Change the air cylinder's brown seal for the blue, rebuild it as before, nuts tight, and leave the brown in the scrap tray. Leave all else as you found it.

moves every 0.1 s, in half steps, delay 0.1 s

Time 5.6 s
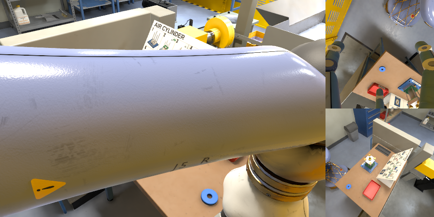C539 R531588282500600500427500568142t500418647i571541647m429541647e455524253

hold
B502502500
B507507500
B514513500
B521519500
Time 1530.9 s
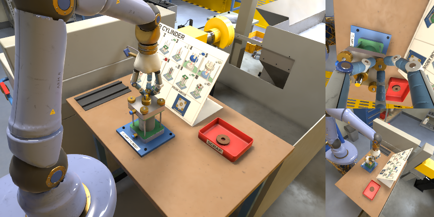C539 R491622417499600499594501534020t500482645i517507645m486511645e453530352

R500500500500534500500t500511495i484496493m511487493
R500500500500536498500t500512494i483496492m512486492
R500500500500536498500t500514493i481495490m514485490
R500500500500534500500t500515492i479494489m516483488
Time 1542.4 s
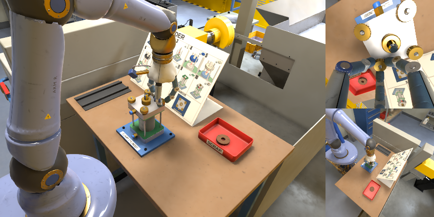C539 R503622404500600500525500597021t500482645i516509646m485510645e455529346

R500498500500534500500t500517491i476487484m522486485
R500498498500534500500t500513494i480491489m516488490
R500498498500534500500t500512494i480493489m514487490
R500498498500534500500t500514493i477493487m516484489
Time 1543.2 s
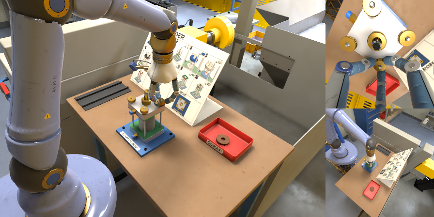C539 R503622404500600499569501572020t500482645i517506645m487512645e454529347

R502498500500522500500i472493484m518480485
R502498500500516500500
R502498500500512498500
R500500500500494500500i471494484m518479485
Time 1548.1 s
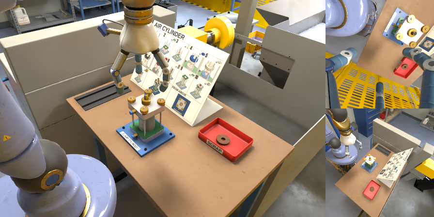C539 R489583372499600499578501563099t500442646i550529647m450529647e430525317

hold
hold
hold
hold
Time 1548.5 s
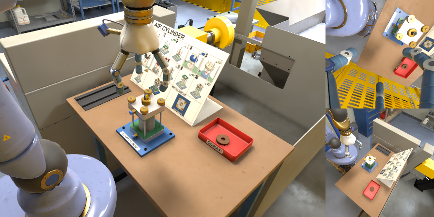C539 R489583372499600499578501563099t500442646i550529647m450529647e430525317

done
